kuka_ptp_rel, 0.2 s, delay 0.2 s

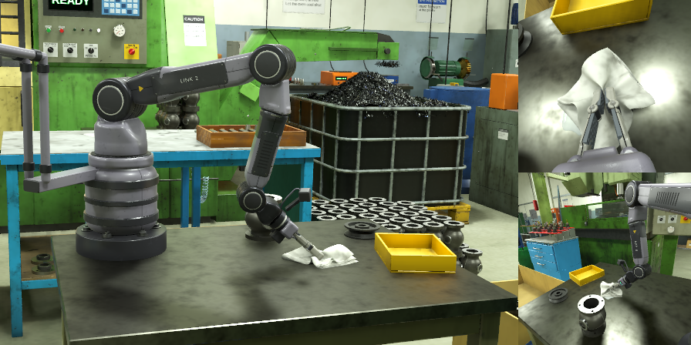R joints -9 71 123 153 61 -8, 419 145 820, 57 49 -66, 65 -76 -1, 3. Camera 994 -1300 1274, -44 88 -18, 89 45 3

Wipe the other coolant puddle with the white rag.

PTP_REL {A1 -0.15, A2 0.83, A3 4.61, A4 0.39, A5 4.69, A6 -2.65}
GRIP(0.3)
